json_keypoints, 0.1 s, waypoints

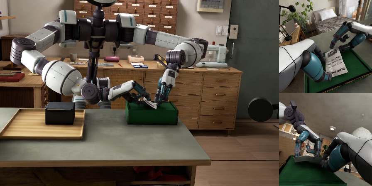R 832 118 970, 16 83 -53, 41 43 80, 1, tips 23 43 152, 24 72 154, 9 56 79. L 786 196 952, -4 -34 -94, -98 18 -2, 30, tips 22 -24 154, 21 -94 155, 8 -55 93. Base. Camera 2190 -319 1361, -93 28 -24, 27 96 6
{"right": {"points": [813.2, 17.9, 1033.4, 827.7, 113.5, 961.6, 836.1, 122.4, 978.1], "thumb": [22.8, 43.1, 152.1], "index": [24.2, 72.0, 154.1], "middle": [8.6, 56.1, 78.5]}, "left": {"points": [791.2, 237.0, 1064.8, 761.3, 200.5, 951.7, 810.5, 191.4, 952.7], "thumb": [22.5, -23.7, 154.0], "index": [21.4, -93.7, 154.6], "middle": [8.4, -54.8, 93.0]}, "base": [0.0, 0.0, 0.000]}

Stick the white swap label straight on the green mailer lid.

{"right": {"points": [811.9, 1.1, 1040.4, 826.3, 96.1, 967.9, 834.5, 105.0, 983.8], "thumb": [20.8, 46.7, 151.2], "index": [24.0, 71.7, 154.1], "middle": [8.6, 55.1, 79.4]}, "left": {"points": [790.9, 236.1, 1060.6, 761.2, 199.8, 947.3, 811.1, 190.5, 948.6], "thumb": [20.1, -22.9, 153.1], "index": [21.4, -92.7, 154.6], "middle": [8.3, -54.8, 93.1]}, "base": [-0.1, 0.0, 0.000]}
